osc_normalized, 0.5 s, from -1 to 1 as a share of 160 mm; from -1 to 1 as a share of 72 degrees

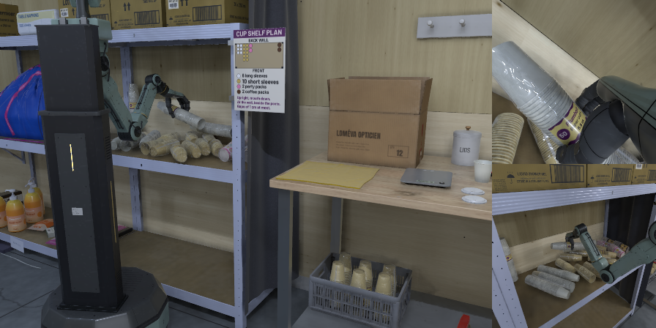R 689 -211 1032, 19 -17 -97, 80 -55 25, 61, tips 21 17 149, 27 97 150, 5 97 150, -17 96 145. Base. Camera -1814 -900 1326, 97 11 -23, 11 -99 -1

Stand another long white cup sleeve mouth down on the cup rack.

[0.380, 0.771, 0.296, 0.242, -0.220, -0.154, 0.19, 0.000, 0.000, 0.000, 0.000, 0.000, 0.000, 0.000, 0.000, 0.000, 0.000, 0.000, 0.000, 0.000, 0.000, 0.000]
